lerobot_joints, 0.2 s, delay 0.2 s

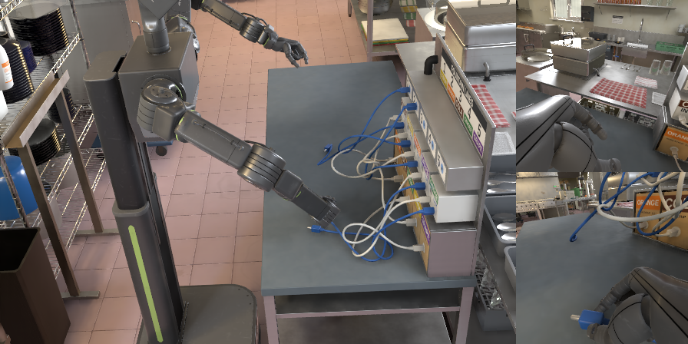R joints 71 29 -129 67 12 35 107, 457 -69 32, -50 50 -71, 71 70 0, 4, tips 12 28 104, 14 51 105, 6 38 53, -8 34 48, -18 34 43. L joints 32 111 -51 133 31 -24 133, 446 365 332, 45 -54 -71, -76 -65 1, 15, tips 13 -20 104, 13 -59 105, 5 -36 63, -8 -34 55, -18 -33 50. Torso joints 815. Base. Camera 428 -1563 1178, -7 83 -55, 100 3 -9
{"right_j1.pos": 70.7, "right_j2.pos": 29.1, "right_j3.pos": -129.3, "right_j4.pos": 67.4, "right_j5.pos": 12.0, "right_j6.pos": 35.4, "right_j7.pos": 107.5, "right_grip.pos": 5, "right_thumb_x.pos": 12.0, "right_thumb_y.pos": 28.2, "right_thumb_z.pos": 103.8, "right_index_x.pos": 13.8, "right_index_y.pos": 51.3, "right_index_z.pos": 105.0, "right_middle_x.pos": 5.5, "right_middle_y.pos": 37.7, "right_middle_z.pos": 53.2, "right_ring_x.pos": -7.9, "right_ring_y.pos": 34.3, "right_ring_z.pos": 48.3, "right_little_x.pos": -18.0, "right_little_y.pos": 34.5, "right_little_z.pos": 43.4, "left_j1.pos": 31.6, "left_j2.pos": 111.4, "left_j3.pos": -51.0, "left_j4.pos": 133.5, "left_j5.pos": 31.2, "left_j6.pos": -24.0, "left_j7.pos": 132.6, "left_grip.pos": 18, "left_thumb_x.pos": 12.5, "left_thumb_y.pos": -20.3, "left_thumb_z.pos": 104.4, "left_index_x.pos": 13.1, "left_index_y.pos": -58.9, "left_index_z.pos": 105.4, "left_middle_x.pos": 4.8, "left_middle_y.pos": -36.1, "left_middle_z.pos": 62.6, "left_ring_x.pos": -8.0, "left_ring_y.pos": -34.3, "left_ring_z.pos": 55.2, "left_little_x.pos": -18.2, "left_little_y.pos": -32.5, "left_little_z.pos": 49.5, "t1.pos": 815.1, "forward.pos": 0.0, "left.pos": 0.0, "turn_left.pos": 0.0}

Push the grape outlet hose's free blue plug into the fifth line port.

{"right_j1.pos": 76.3, "right_j2.pos": 40.9, "right_j3.pos": -128.2, "right_j4.pos": 85.1, "right_j5.pos": 14.5, "right_j6.pos": 21.3, "right_j7.pos": 112.0, "right_grip.pos": 0, "right_thumb_x.pos": 16.0, "right_thumb_y.pos": 54.2, "right_thumb_z.pos": 91.7, "right_index_x.pos": 18.0, "right_index_y.pos": 25.3, "right_index_z.pos": 92.0, "right_middle_x.pos": 5.5, "right_middle_y.pos": 37.9, "right_middle_z.pos": 52.8, "right_ring_x.pos": -8.9, "right_ring_y.pos": 35.3, "right_ring_z.pos": 47.4, "right_little_x.pos": -18.0, "right_little_y.pos": 35.5, "right_little_z.pos": 42.4, "left_j1.pos": 31.6, "left_j2.pos": 111.4, "left_j3.pos": -51.0, "left_j4.pos": 133.4, "left_j5.pos": 31.2, "left_j6.pos": -24.1, "left_j7.pos": 132.6, "left_grip.pos": 18, "left_thumb_x.pos": 13.2, "left_thumb_y.pos": -20.3, "left_thumb_z.pos": 104.4, "left_index_x.pos": 13.0, "left_index_y.pos": -58.9, "left_index_z.pos": 105.4, "left_middle_x.pos": 4.7, "left_middle_y.pos": -36.2, "left_middle_z.pos": 62.7, "left_ring_x.pos": -8.0, "left_ring_y.pos": -34.3, "left_ring_z.pos": 55.3, "left_little_x.pos": -18.0, "left_little_y.pos": -32.5, "left_little_z.pos": 49.4, "t1.pos": 815.2, "forward.pos": 0.1, "left.pos": 0.0, "turn_left.pos": 0.0}
